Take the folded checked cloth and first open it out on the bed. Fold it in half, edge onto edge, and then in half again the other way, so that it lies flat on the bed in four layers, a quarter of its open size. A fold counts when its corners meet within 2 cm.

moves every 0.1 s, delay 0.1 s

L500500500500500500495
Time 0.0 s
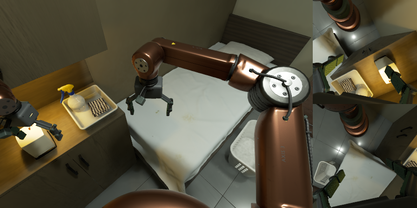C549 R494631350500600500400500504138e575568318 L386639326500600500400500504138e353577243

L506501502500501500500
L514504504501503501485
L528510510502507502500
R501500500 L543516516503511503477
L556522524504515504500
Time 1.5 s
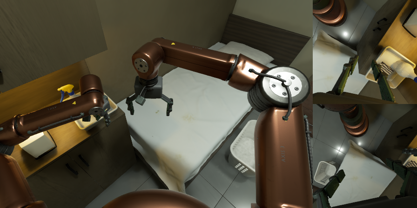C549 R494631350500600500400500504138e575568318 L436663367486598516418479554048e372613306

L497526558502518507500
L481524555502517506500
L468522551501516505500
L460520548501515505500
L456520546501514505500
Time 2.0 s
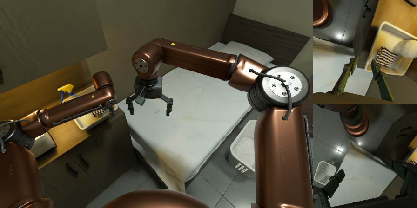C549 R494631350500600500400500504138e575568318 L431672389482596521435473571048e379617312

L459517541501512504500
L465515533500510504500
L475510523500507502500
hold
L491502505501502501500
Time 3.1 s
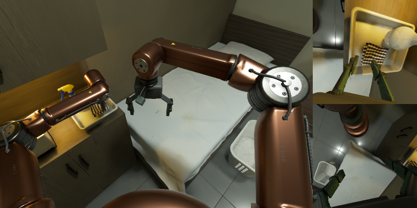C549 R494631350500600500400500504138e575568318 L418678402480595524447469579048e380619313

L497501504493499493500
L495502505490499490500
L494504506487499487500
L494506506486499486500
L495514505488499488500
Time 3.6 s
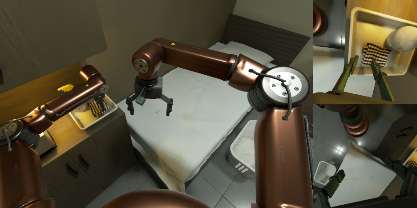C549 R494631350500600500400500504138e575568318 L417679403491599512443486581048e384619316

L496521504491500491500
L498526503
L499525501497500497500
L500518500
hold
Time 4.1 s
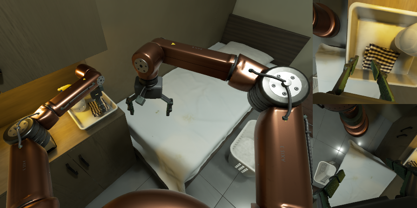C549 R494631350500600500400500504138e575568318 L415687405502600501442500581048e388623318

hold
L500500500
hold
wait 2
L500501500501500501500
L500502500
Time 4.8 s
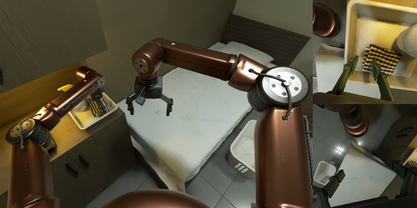C549 R494631350500600500400500504138e575568318 L415689405502600501442501581048e388624318

L500504499
L500504499
L500504499
L500504500
L501504500
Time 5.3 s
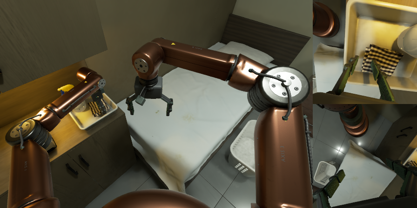C549 R494631350500600500400500504138e575568318 L415690405501600501442499581048e388625318

L501505500e500499500
L500505500
L500504500
L500504500
L500504499
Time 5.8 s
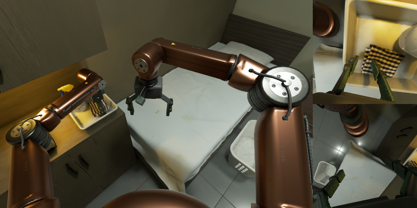C549 R494631350500600500400500504138e575568318 L415692405501600501442499581048e388624318

L500505499
L500504499
L500504500
L500505500
L500505500
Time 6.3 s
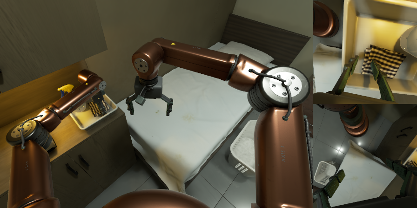C549 R494631350500600500400500504138e575568318 L415694405501600502442499581048e388625318

L500505499
L500499500
hold
hold
hold
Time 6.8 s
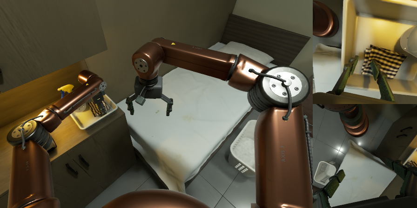C549 R494631350500600500400500504138e575568318 L415694405501600502442499581048e388625318

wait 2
L500498499
L500496500499500499494
L499496501
L498497502500500500488
L498499503500500500500
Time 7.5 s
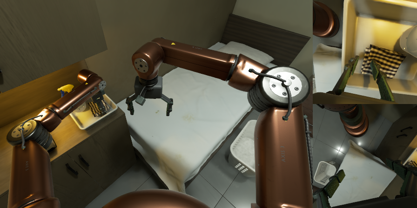C549 R494631350500600500400500504138e575568318 L415693405502600501442500581039e388625319

L497499503500500500493
L497499504
L497499504500500500490
L497499504
L497500504500500500490
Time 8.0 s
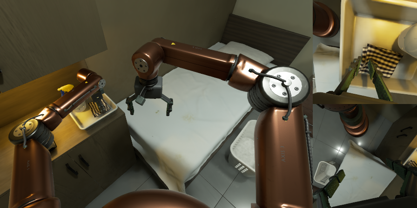C549 R494631350500600500400500504138e575568318 L414693407502600501442500581022e390625319

L497500504
L497500504500500500491
L497500504
L497499504501500500494
L498499503501500500495
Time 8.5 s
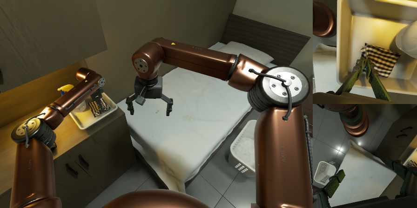C549 R494631350500600500400500504138e575568318 L413693408502600501442501581008e391625320

L497499503
L498500502
hold
L500500501
hold
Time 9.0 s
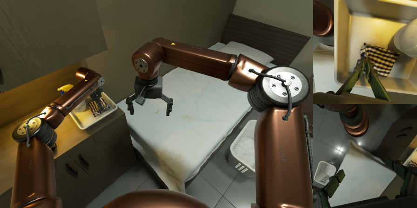C549 R494631350500600500400500504138e575568318 L412693409502600501442500581006e392625321

hold
hold
R508505501500503500497 L502492498502500503500
R517512503500506500489 L503483496505500506500
R533523507500511500500 L505472494509500509500
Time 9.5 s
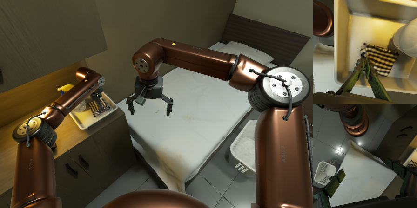C549 R496633350500600500400500507132e577568318 L412691409500600503442497581006e391624320

R545531510500515500488 L508465492511500511500
R554537511500519500500 L513463488512500512500
R558541512500520500488e547516492 L519466484512500511500
R560542513500521500500e548516489 L527473477510500510500
R560542513500521500487e545516488 L535480471508500508500
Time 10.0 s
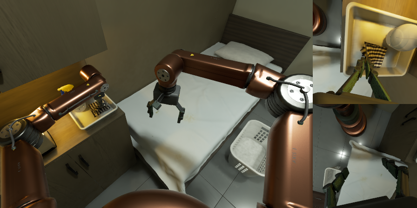C549 R516647355500600500405500530111e593574315 L418678404485597519444476579006e382619315

R561543513500522500500e543517487 L540486467506500506500
R561543513500522500488 L543489466505500505500
R561543513500521500500 L544490466504499504500
R561543513500521500488 L546490467503498503500e510497508
R561543513500521500500 L549488469502494501500e518496514
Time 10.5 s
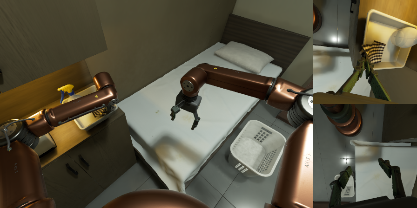C549 R539664360499600500417499556093e610582310 L434674391478594526445466576006e382618315

R561543513500522500487 L554486473501490499500e524494518
R561543513500521500500 L558484478499485497500e533485523
R561544513500521500488 L562484482497480495500e541475526
R561543513500521500500 L565488488495476494500e550467528
R562543513500522500488 L567495493495474493500e556475528
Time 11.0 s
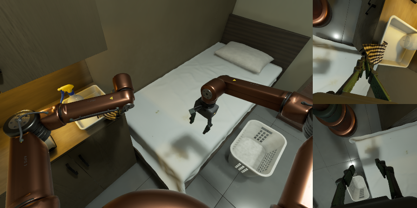C549 R563681365499600500437499578072e621590304 L456668383477595520430469564006e395612324

R561543513500522500500 L568505500495473493500e560489526
R561543514500521500488 L566514505495473494500
R560543513500521499500 L564522509496473495500
R561543513501521499488 L563527512496474496500
R561543513501521499500 L562529513496474497500
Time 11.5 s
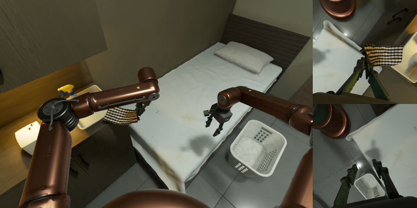C549 R587698370499600499462500593053e628599301 L482674384479598505409479536006e421612333

R561543513501521500488 L562530514496475497500
R560542513500521500500 L560529513496475498500
R557540512500520500493 L557528513497476499500
R548534510500517500500e500521501 L547523511497480499500
R536526508501513499500e500517500 L535518509498485500500
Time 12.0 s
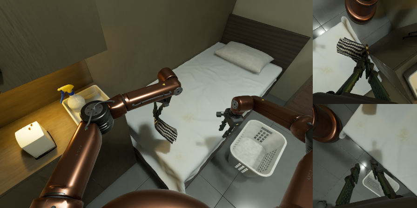C549 R610715375498600499489501599038e630611299 L505685389481598491402482506006e452618334

R523515504501508499500e500511501 L521510506
R511507502e500506501
L503502501501498500500
hold
hold
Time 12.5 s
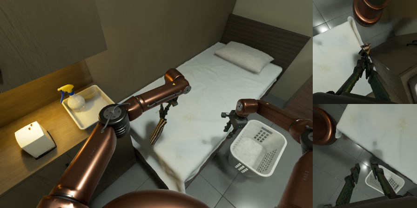C549 R616718376499600500496500600038e630613300 L511687391482598489402482498006e462619332

hold
hold
hold
R499499500 L499499499
hold
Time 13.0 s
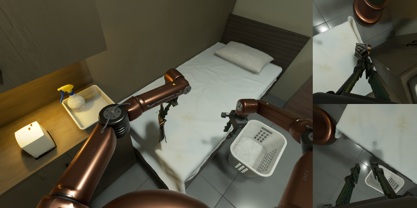C549 R616718376499600500496500600038e630613300 L511687391482598489402482498006e462620332

hold
hold
hold
hold
R499499499
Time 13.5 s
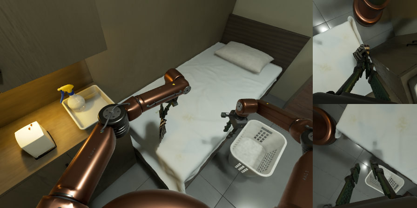C549 R616718376499600500496500600038e630613300 L511687391482598489402482498006e462619332

hold
hold
hold
hold
hold
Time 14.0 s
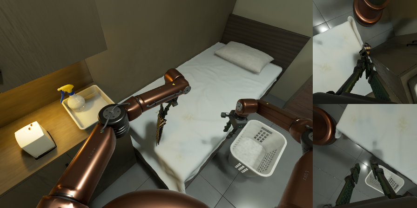C549 R615718376499600500496500600038e630613300 L511687391482598489402482498006e462620332

hold
hold
hold
hold
hold
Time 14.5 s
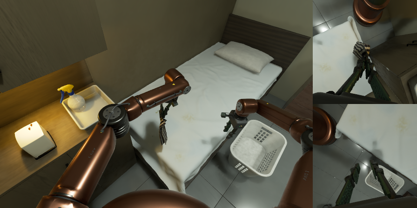C549 R615718376499600500496500600038e630613300 L511687391482598489402482498006e462619332

hold
hold
hold
hold
hold
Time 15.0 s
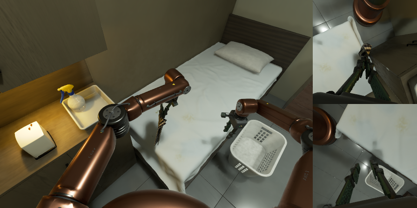C549 R615718376499600500496500600038e630613300 L511687391482598489402482498006e462619332

hold
hold
hold
hold
hold
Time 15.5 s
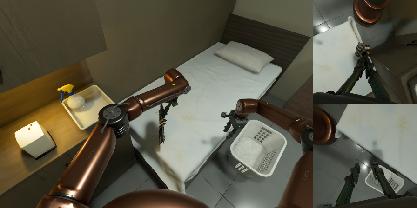C549 R615718376499600500496500600038e630613300 L511687391482598489402482498006e462619332

hold
hold
hold
hold
hold
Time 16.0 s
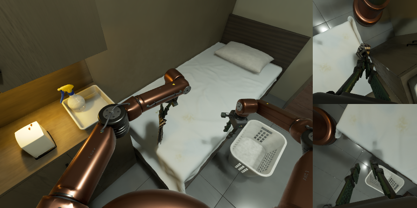C549 R615718376499600500496500600038e630613300 L511687391482598489402482498006e462619332

hold
hold
hold
hold
hold
